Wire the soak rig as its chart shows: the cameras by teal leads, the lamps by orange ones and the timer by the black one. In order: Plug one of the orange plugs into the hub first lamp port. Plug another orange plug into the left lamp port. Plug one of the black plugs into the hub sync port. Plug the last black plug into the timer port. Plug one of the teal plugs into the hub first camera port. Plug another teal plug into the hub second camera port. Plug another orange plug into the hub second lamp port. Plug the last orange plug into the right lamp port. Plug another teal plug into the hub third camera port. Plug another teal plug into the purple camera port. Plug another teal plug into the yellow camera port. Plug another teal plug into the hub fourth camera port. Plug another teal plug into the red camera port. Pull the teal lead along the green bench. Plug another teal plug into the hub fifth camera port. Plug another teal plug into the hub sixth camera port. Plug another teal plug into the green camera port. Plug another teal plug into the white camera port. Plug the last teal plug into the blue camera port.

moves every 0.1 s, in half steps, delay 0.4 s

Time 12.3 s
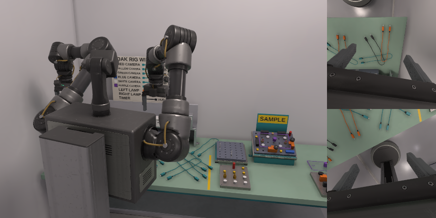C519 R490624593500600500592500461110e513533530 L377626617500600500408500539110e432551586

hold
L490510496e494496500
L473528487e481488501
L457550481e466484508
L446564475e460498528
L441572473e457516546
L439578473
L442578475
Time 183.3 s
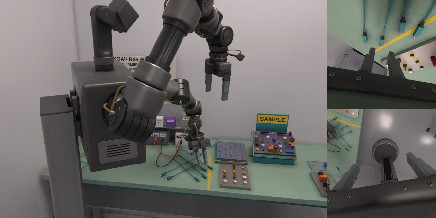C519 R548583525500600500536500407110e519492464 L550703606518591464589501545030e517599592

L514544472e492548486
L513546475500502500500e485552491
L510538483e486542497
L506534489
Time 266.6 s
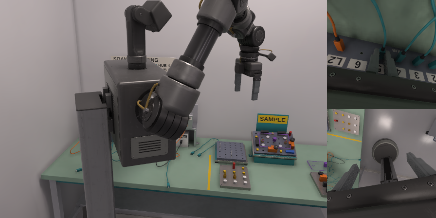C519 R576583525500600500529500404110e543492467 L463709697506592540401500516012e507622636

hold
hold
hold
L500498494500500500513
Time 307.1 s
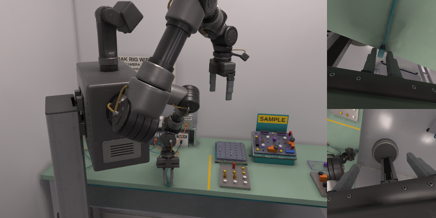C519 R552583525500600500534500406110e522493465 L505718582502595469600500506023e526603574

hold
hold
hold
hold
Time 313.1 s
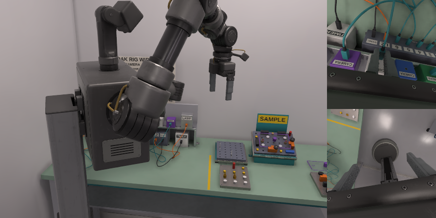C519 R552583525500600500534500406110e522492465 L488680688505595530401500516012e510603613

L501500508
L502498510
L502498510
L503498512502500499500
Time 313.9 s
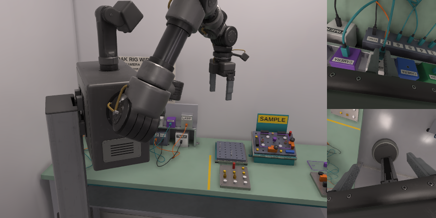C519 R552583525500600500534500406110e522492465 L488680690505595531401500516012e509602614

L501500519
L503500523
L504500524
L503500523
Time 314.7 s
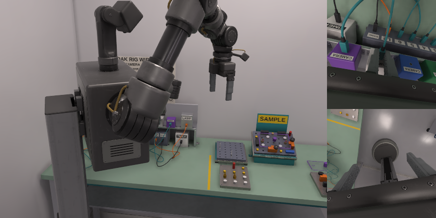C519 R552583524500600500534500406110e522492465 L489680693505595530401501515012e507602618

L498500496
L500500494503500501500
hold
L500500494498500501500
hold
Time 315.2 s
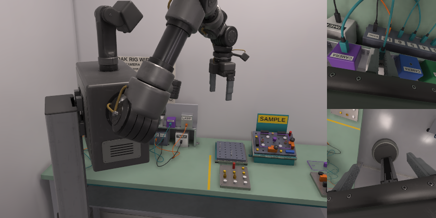C519 R552583525500600500534500406110e522492465 L489680693505595530401501516012e508602616

hold
L500500494498500501513
hold
hold
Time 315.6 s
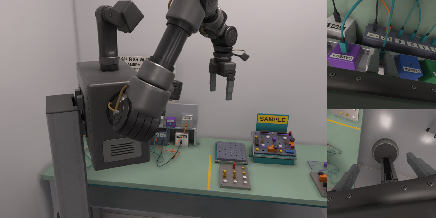C519 R552583525500600500534500406110e522492465 L489680693505595531401500516012e508602616

hold
L499488492
L497470482
L490458472500496500505
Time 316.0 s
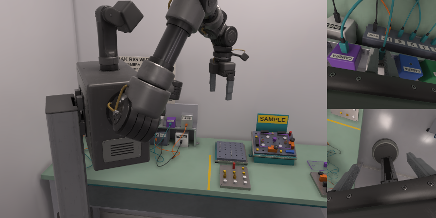C519 R552583525500600500534500406110e522492465 L489680692505595531401500516025e508602616

L480458463500488500500e524468484
L465470458500478500500e522462486
L449490456500468500500e518474486
L439504458500460500500
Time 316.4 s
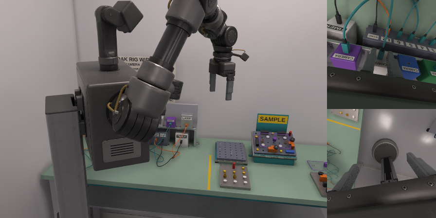C519 R552583525500600500534500406110e522492465 L488677690505595531401500516030e510600614

L437510459498458501500
L437510459498458501500
L437510457500458500500
L437510457500458500500
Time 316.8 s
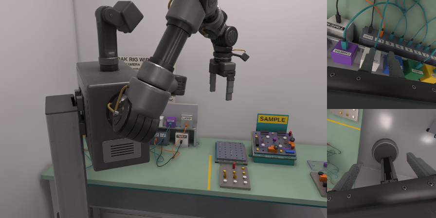C519 R552583525500600500534500406110e522493465 L480672682500595532400500499030e514595611

L434512456498458501500
L431514455498458501500
L431516455500458500500e492514506
L431518455500458500500e490514508
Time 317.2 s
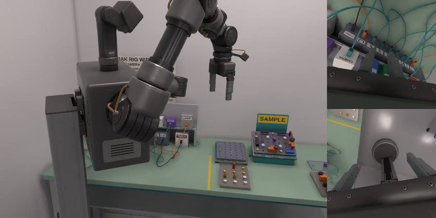C519 R552583525500600500534500406110e522493465 L468674674491595530405501470030e514598609

L431518453498458501500e486518512
L430520451498458501500e482522514
L430520451500458500500e478524516
L428522452500458500500e475526519
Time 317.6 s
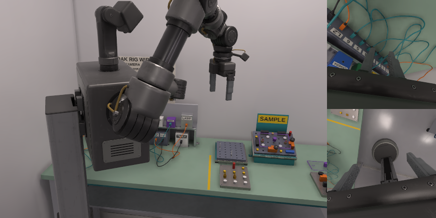C519 R552583525500600500534500406110e522493465 L454677665483595526417501444030e512601610

L428522452498458501500e472526522
L428522452498458501500e469528524
L430524451500458500500e465528525
L430524451500458500500
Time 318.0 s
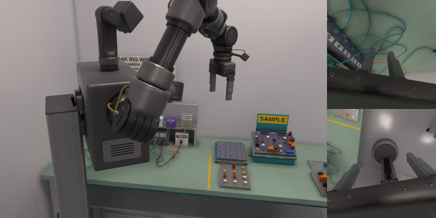C519 R552583525500600500534500406110e522493465 L440681656477595520437501422030e508606614

L431524453500458500500
L431524453498458501500
L431526455500458500500
L434526456500460500500
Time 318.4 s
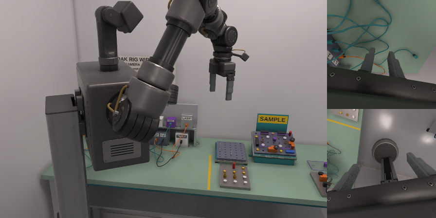C519 R552583525500600500534500406110e522493465 L426686646472595512462500407030e501611619

L436526455500460500500
L436526455498458501500
L437528457500458500500
L439528458500458500500
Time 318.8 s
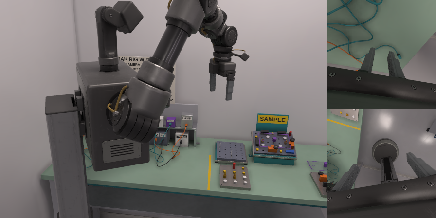C519 R552583525500600500534500406110e522493465 L412691637470595503491500400030e491618625

L439530458500458500500
L441528457500460500500
L444526460500462500500e432528509
L457520470500470500500e447524503
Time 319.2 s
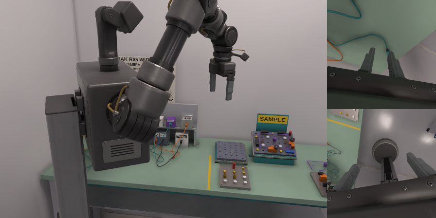C519 R552583525500600500534500406110e522493465 L399697629470595494519500402030e478623630

L477510486
hold
hold
hold
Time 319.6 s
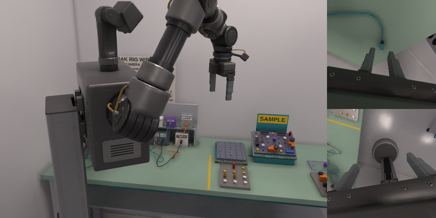C519 R552583525500600500534500406110e522492465 L387703621473595486545500411030e465629632

L496522495500492500493
L490544491498484501500
L487552490498482501500
L491544493500486500500e483532481
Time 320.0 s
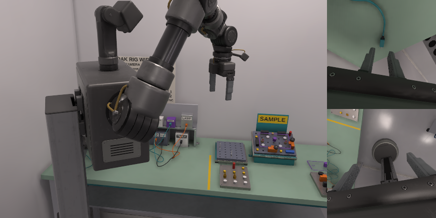C519 R552583525500600500534500406110e522492465 L386703620473595485549500413030e464629632

L494536496e489534474
L498530496500496500500e496532474
L497526497e496526476
L497524497e497526477
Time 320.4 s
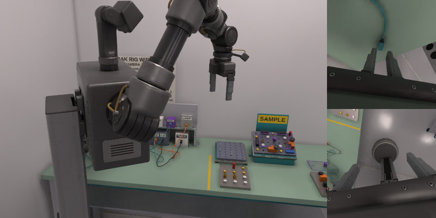C519 R552583525500600500534500406110e522493465 L384711618474595482557500418023e461634629

L499516498e498516484
hold
hold
L500498500500500500477
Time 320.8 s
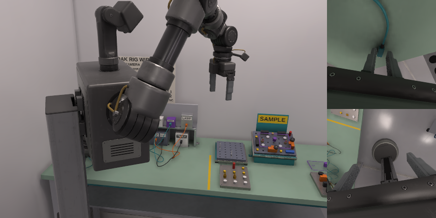C519 R552583525500600500534500406110e522493465 L383717618475595481559499419023e460640624

hold
hold
hold
hold
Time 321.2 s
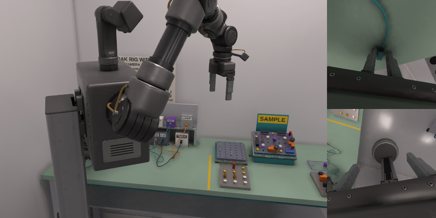C519 R552583525500600500534500406110e522493465 L383719618475595481559499419023e460641623

hold
hold
hold
L500472500500510500500
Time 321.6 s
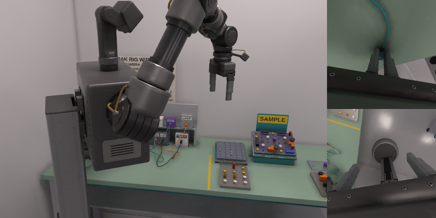C519 R552583525500600500534500406110e522493465 L383719618475595481559499419012e460640624

L502440499502520499500
L513422501503528497500e525468524
L527422502502532495500e529444542
L547430504503536492500e537422552
L562440502502538490500e539418547
L571446503504538488500e536414544
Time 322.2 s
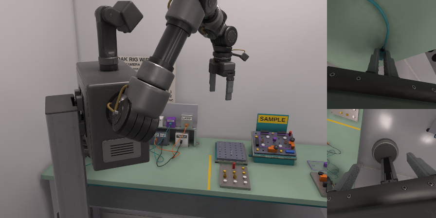C519 R552583525500600500534500406110e522493465 L383711618474595484552500414012e462637626

L573448504503540486500e527402549
L575448503501540487500e521396545
L574450501500540485500e517410536
L573450504498540486500e517406530
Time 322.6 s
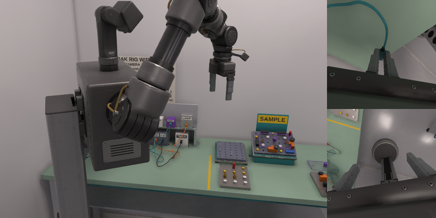C519 R552583525500600500534500406110e522493465 L393698618476597493529500404012e470622635

L572452507499540487500e518406523
L574454510499540487500
L573458513497540488500e531418502
L575460519497542488500e538412497
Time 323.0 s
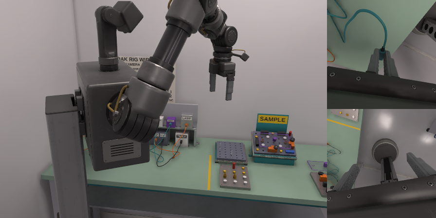C519 R552583525500600500534500406110e522493465 L408687619485599500501500400012e474603642

L574462521496542491500e548416484
L572464526497540493500e561436470
L574468532498540494500e570444460
L575474540498542494500e569454454
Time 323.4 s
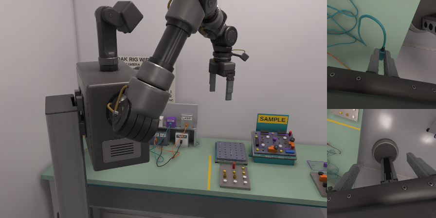C519 R552583525500600500534500406110e522493465 L423678621493600501473499404012e480585644

L573478545498542496500
L570482553499542498500
L568488558500542500500e556486448
L563492563503542501500e553498450
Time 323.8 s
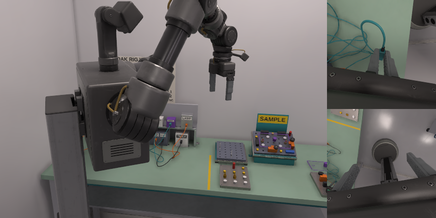C519 R552583525500600500534500406110e521493465 L438671627498600500447499415012e493573636

L559498564505542502500
L552504567505540502500
L545506570508540503500
L533512575510540504500
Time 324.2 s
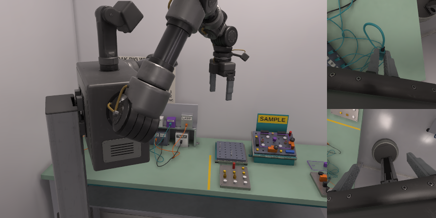C519 R552583525500600500534500406110e522492465 L452668638499600500425499434012e505569626

L526516574515540505500
L518520575517540504500
L513524577519538503500
L506526578520536502500
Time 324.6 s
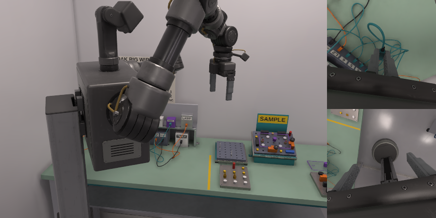C519 R552583525500600500534500406110e522493465 L462669651498600504409500458012e509571621

L505528578520536502500e488538512
L505526578520536502500e483534516
L505524574519532499500
L505520563514526498500
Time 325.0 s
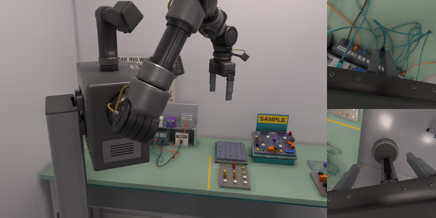C519 R552583525500600500534500406110e522493465 L466673666497599516401500484012e509578621

L504512550508516499500
L503510544504510500500
L504506540502508499500
L503504527
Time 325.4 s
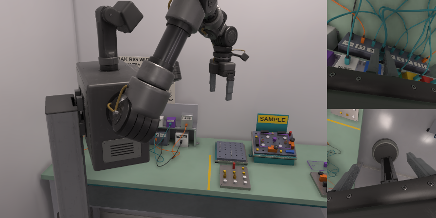C519 R552583525500600500534500406110e522493465 L467679682502596528400500508012e505585625

hold
hold
hold
hold
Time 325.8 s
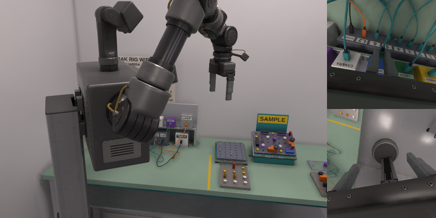C519 R552583525500600500534500406110e522493465 L468680690504595530401500515012e501587628

L502498506502500499500
L503498512
L502498516502500499500
L500498515
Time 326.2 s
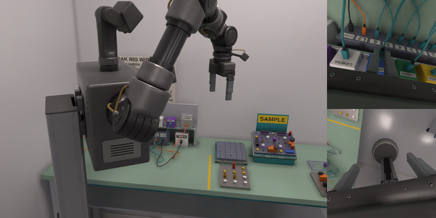C519 R552583525500600500534500406110e522493465 L468681691505595530401500515012e501587628

L502498514
L502500514
L503500518
L502500521
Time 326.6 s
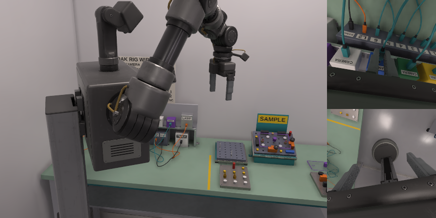C519 R552583525500600500534500406110e522493465 L469680693505595531401500515012e500587629

L503500523
L504500526
L503500523
hold
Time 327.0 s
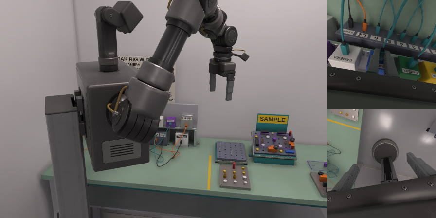C519 R552583524500600500534500406110e522493465 L469680695505595530401500515012e499588630

hold
L503500518
L501500508
L499500498e511496491
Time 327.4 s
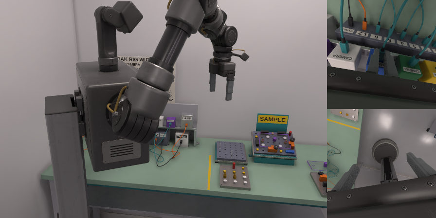C519 R552583524500600500534500406110e522493465 L469680696505596529401500515012e498588631

L500500496e507496495
Le502496499
hold
hold
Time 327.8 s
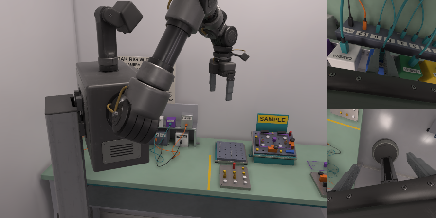C519 R552583525500600500534500406110e522493465 L469680696505595530401500516012e499587630

hold
L500498496498500501513
hold
hold
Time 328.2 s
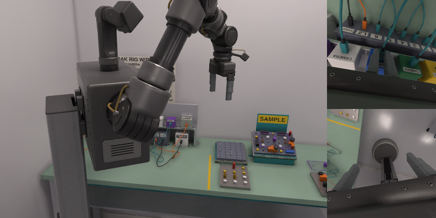C519 R552583525500600500534500406110e522493465 L469680696505595532401500516012e499587630

hold
L500500500
hold
L498490494
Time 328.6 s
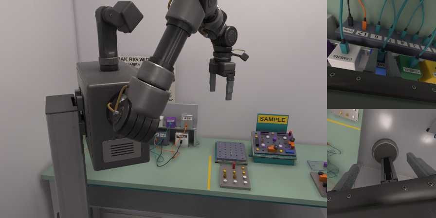C519 R552583525500600500534500406110e522493465 L469680695505595531401500516025e499587630

L497472482
L497456471500498500500
L497450462500494500500
L498454449498486501500
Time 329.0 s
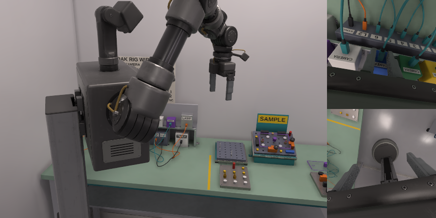C519 R552583525500600500534500406110e522493465 L469680695505595531401500516025e499586630

L499458435496476500500
L500464422494466500500e542456456
L500468413494462500500
L503470408494460500500
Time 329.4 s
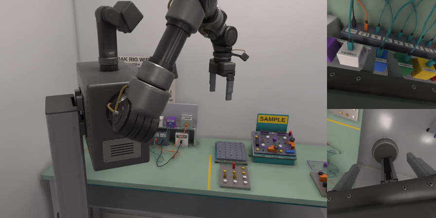C519 R552583525500600500534500406110e522493465 L468671688503595531401500511025e505580626

L501472404494460500500
L500476402493460499540
L499480405493460499540
L499484405493460499540
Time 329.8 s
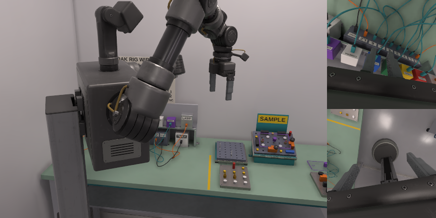C519 R552583525500600500534500406110e522493465 L468664671497596528401500487025e513572616

L501488409493460499534
L500494413492462497500e520478459
L501498419492462497500
L501498439495472498500
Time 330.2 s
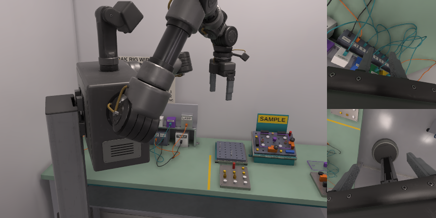C519 R552583525500600500534500406110e522493465 L468660652491597522408500460051e520568605

L500500470497486499500
L499500492
hold
hold
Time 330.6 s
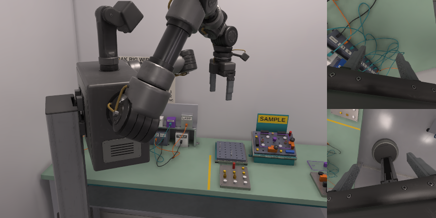C519 R552583525500600500534500406110e522493465 L468659637488598515421500439070e524565597

hold
hold
hold
hold
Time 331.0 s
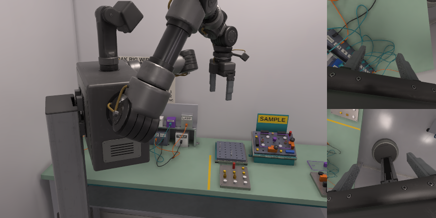C519 R552583525500600500534500406110e522493465 L468659636488598515422500438070e524565597

hold
hold
hold
hold
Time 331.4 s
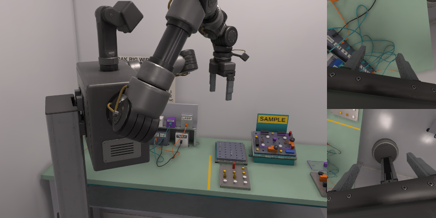C519 R552583525500600500534500406110e522493465 L468659636488598515422500438070e524565597

hold
hold
hold
hold
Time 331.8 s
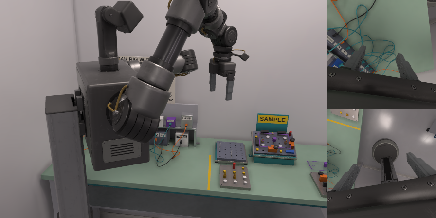C519 R552583525500600500534500406110e522493465 L468659636488598515422500438070e524565597

hold
hold
